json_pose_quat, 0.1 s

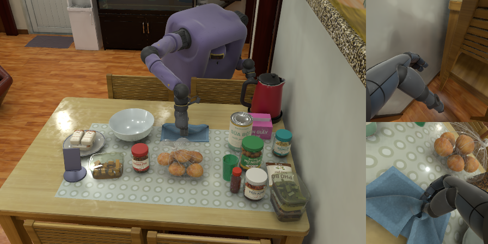R 566 -579 801, -25 22 -94, 69 -64 -33, 2, tips 16 30 105, 26 48 106, 7 48 106. L 418 82 665, 1 -54 -84, -92 -32 20, 83, tips 17 11 104, 26 -92 107, 7 -92 107. Camera 1559 -1418 1794, -62 52 -59, 64 77 0
{"right": {"position": [0.566, -0.579, 0.801], "rotation": [0.154, -0.903, -0.395, 0.072], "gripper": 0.002, "thumb": [0.016, 0.030, 0.105], "index": [0.026, 0.048, 0.106], "middle": [0.007, 0.048, 0.106]}, "left": {"position": [0.418, 0.082, 0.665], "rotation": [0.233, 0.798, -0.532, 0.160], "gripper": 0.083, "thumb": [0.017, 0.011, 0.104], "index": [0.026, -0.092, 0.107], "middle": [0.007, -0.092, 0.107]}}

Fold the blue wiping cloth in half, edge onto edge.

{"right": {"gripper": 0.024, "thumb": [0.017, 0.019, 0.105], "index": [0.026, 0.061, 0.107], "middle": [0.007, 0.061, 0.107]}}
